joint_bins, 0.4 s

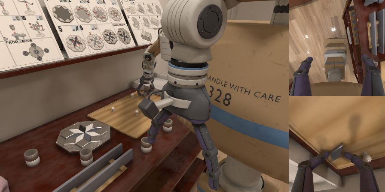R joints 84 138 -136 64 -29 12 48, -246 -754 784, -11 -31 -95, 94 -33 0, 39, tips 0 -28 146, 0 27 147. L joints 124 -14 -89 87 -84 32 -77, 283 -32 1032, 0 0 -100, 0 -100 0, 126, tips 0 75 146, 0 -74 147. Torso joints 469. Base. Camera 513 140 1276, -59 -70 -40, -77 64 1

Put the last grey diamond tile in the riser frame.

129 127 127 124 128 130 127 67 128 131 128 128 124 128 128 128 128 128 128 128 128 255 128 128 128 128 128 128 128 128 128 128
